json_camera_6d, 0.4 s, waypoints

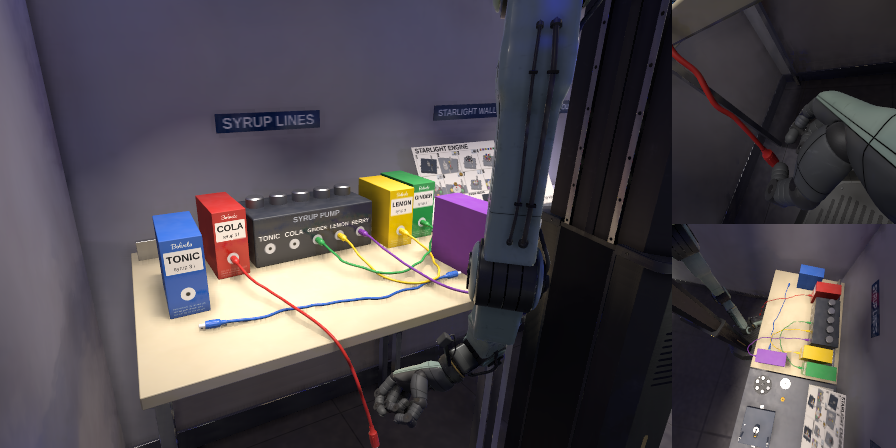R 113 422 891, -55 71 -44, -55 8 83, 19, tips 23 30 129, 23 83 130, 8 52 90, -13 49 79. Base. Camera 1364, -1 -94 -33
{"arm": {"position": [0.113, 0.422, 0.891], "rotation": [-0.628, -0.697, -0.344, -0.549, 0.084, 0.831], "gripper": 0.019, "thumb": [0.023, 0.030, 0.129], "index": [0.023, 0.083, 0.130], "middle": [0.008, 0.052, 0.090], "ring": [-0.013, 0.049, 0.079]}, "base": [0.000, 0.000, 0.000]}

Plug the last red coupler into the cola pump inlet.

{"arm": {"position": [0.111, 0.443, 0.900], "rotation": [-0.624, -0.692, -0.363, -0.564, 0.077, 0.822], "gripper": 0.019, "thumb": [0.022, 0.029, 0.128], "index": [0.023, 0.083, 0.130], "middle": [0.008, 0.052, 0.089], "ring": [-0.013, 0.049, 0.080]}, "base": [0.000, 0.000, 0.000]}
